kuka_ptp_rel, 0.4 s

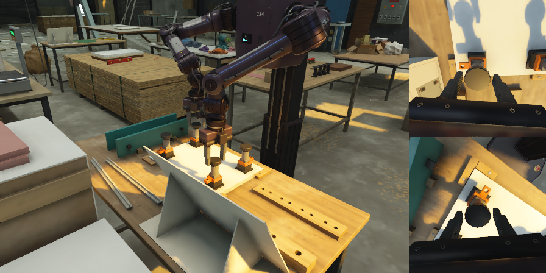R joints 70 44 -104 118 -71 -26 117, 319 -144 127, 0 0 -100, -71 71 0, 56. L joints 89 36 -122 98 -58 -5 -119, 447 177 128, 0 0 -100, -100 -1 0, 56. Torso joints 878. Base. Camera 987 887 625, -52 -75 -42, -82 57 1

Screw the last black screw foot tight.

R: PTP_REL {A1 4.32, A2 -1.16, A3 -5.09, A4 0.27, A5 2.90, A6 1.72, A7 -49.59}
L: PTP_REL {A1 -6.53, A2 2.84, A3 9.07, A4 -0.98, A5 -5.05, A6 -4.02, A7 46.83}
SET_torso({t1 1.1})
